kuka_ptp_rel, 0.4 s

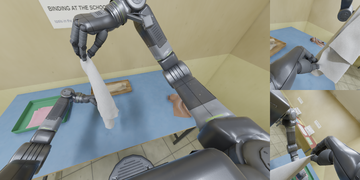R joints 81 13 -36 85 118 -86 -46, 378 52 536, -5 54 -84, -50 71 49, 0, tips 14 39 125, 21 53 126, 4 52 127, -12 47 121, -27 49 110. L joints 42 23 -33 65 109 -92 -18, 423 77 179, -75 -47 -47, -50 86 -9, 0, tips 16 -43 126, 22 -54 127, 4 -50 127, -13 -47 122, -28 -49 109. Torso joints 379. Base. Camera 71 -21 672, 66 -19 -73, -27 -96 0

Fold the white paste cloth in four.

R: PTP_REL {A1 -2.66, A2 3.88, A3 0.93, A4 7.06, A5 -1.61, A6 0.43, A7 -0.66}
L: PTP_REL {A1 4.26, A2 2.01, A3 -0.34, A4 1.76, A5 -4.54, A6 1.46, A7 0.17}
